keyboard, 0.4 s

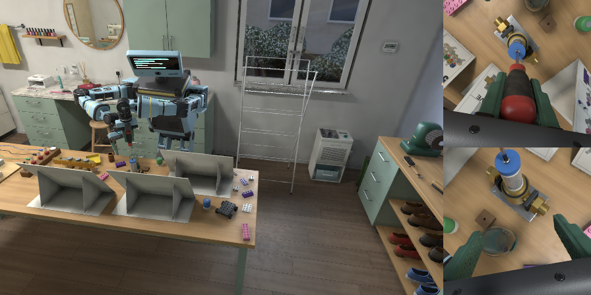R -586 892 1423, 39 82 -42, -75 1 -67, 90. L -509 765 1334, -1 100 0, 90 1 44, 29. Base. Camera 1057, 2 52 86, 100 -3 0

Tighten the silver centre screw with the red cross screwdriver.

L> w2 e4 x29
